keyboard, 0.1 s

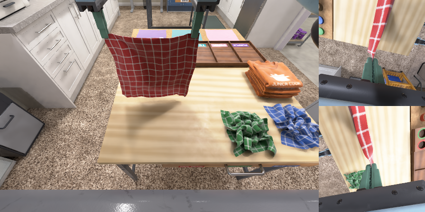R 113 185 435, 0 100 0, 0 0 100, 2. L -175 185 434, 0 100 -1, 0 -1 -100, 2. Base. Head 0 53. Camera 1272, 0 80 61, 100 0 0

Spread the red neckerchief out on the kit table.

R> x2 L> x2
